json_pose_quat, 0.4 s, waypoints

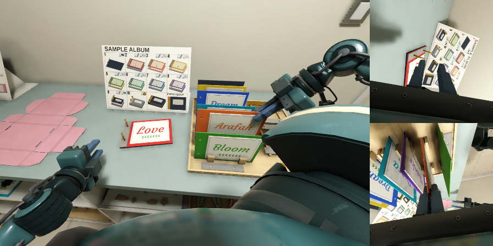R 237 -418 195, 39 42 -82, -76 65 -2, 3. L 482 10 109, 81 -47 -34, 30 -18 94, 26. Base. Head -36 44. Camera 96 -48 486, 58 -42 -69, -59 -81 0
{"right": {"position": [0.237, -0.418, 0.195], "rotation": [0.276, -0.400, 0.866, 0.114], "gripper": 0.003}, "left": {"position": [0.482, 0.010, 0.109], "rotation": [0.495, 0.711, 0.409, 0.287], "gripper": 0.026}, "base": [0.000, 0.000, 0.000], "head": [-0.627, 0.768]}

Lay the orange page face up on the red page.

{"right": {"position": [0.246, -0.414, 0.309], "rotation": [0.270, -0.396, 0.867, 0.132], "gripper": 0.000}}
